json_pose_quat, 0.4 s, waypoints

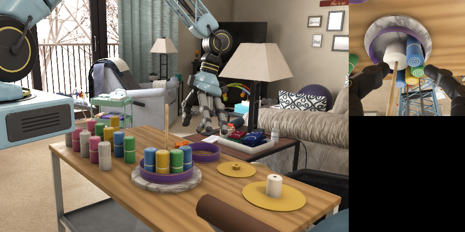R 615 -131 190, -28 11 -95, -36 -93 0, 58, tips 0 -42 176, 30 125 157, 0 40 178, -30 123 159. Camera -226 -736 473, 75 61 -24, 64 -77 1
{"arm": {"position": [0.615, -0.131, 0.190], "rotation": [0.030, -0.972, 0.179, 0.151], "gripper": 0.058, "thumb": [0.000, -0.042, 0.176], "index": [0.030, 0.125, 0.157], "middle": [0.000, 0.040, 0.178], "ring": [-0.030, 0.123, 0.159]}}

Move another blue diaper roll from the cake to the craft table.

{"arm": {"position": [0.571, -0.138, 0.171], "rotation": [0.030, -0.968, 0.198, 0.151], "index": [0.030, 0.124, 0.158], "ring": [-0.030, 0.125, 0.157]}}
